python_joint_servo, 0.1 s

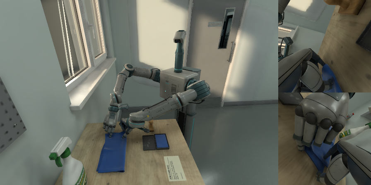R joints 112 22 56 79 -69 -38 4, 669 -12 917, 25 -17 -95, 56 83 0, 22, tips 15 19 122, 15 76 123, 6 36 87, -8 31 78, -18 32 70. L joints 117 28 43 77 12 -60 -117, 607 46 917, 43 -30 -85, 57 82 0, 22, tips 15 -19 122, 15 -75 123, 7 -36 87, -8 -31 78, -18 -32 70. Torso joints 756. Camera 908 641 1497, -54 -73 -42, -79 61 -5
right.servo_j([1.960, 0.377, 0.985, 1.373, -1.200, -0.658, 0.078])
right.gripper.move(0.022)
right.move_thumb(0.015, 0.019, 0.122)
right.move_index(0.015, 0.076, 0.123)
right.move_middle(0.006, 0.036, 0.087)
right.move_ring(-0.008, 0.031, 0.078)
right.move_little(-0.018, 0.032, 0.070)
left.servo_j([2.038, 0.493, 0.756, 1.344, 0.217, -1.046, -2.047])
left.gripper.move(0.022)
left.move_thumb(0.015, -0.019, 0.122)
left.move_index(0.015, -0.075, 0.123)
left.move_middle(0.007, -0.036, 0.087)
left.move_ring(-0.008, -0.031, 0.078)
left.move_little(-0.018, -0.032, 0.070)
torso.move(0.756)

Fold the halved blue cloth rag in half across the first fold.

right.servo_j([1.950, 0.371, 0.985, 1.360, -1.195, -0.660, 0.070])
right.move_index(0.016, 0.076, 0.123)
right.move_middle(0.006, 0.037, 0.087)
left.servo_j([2.027, 0.485, 0.759, 1.328, 0.221, -1.051, -2.046])
left.move_index(0.015, -0.076, 0.123)
left.move_ring(-0.008, -0.031, 0.077)
left.move_little(-0.017, -0.032, 0.071)
